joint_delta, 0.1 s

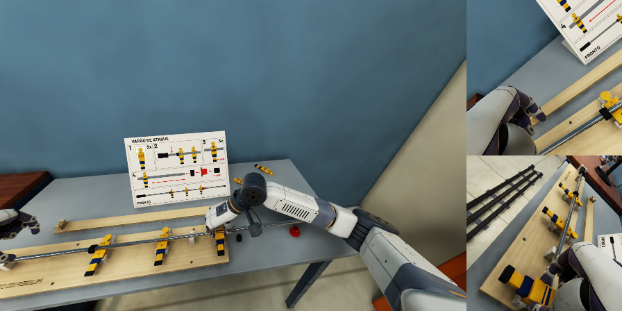R joints 52 33 -62 115 73 -71 -21, 418 -3 59, 4 0 -100, -1 100 0, 15, tips 15 26 124, 15 67 125, 7 45 63, -10 43 57, -22 42 51. L joints -22 61 48 122 70 -86 9, 400 485 174, 0 0 -100, -100 0 0, 32, tips 15 -14 124, 15 -79 125, 6 -43 74, -10 -41 66, -21 -39 60. Torso joints 706. Base. Camera 136 -12 575, 81 -11 -57, -13 -99 0

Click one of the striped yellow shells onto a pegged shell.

R503500501502503496504485t503521494i504479494m500500499r500500500l500500500 L500500501500501499500499t500500500i500500500m500500499r500500500l500500500 B500500500
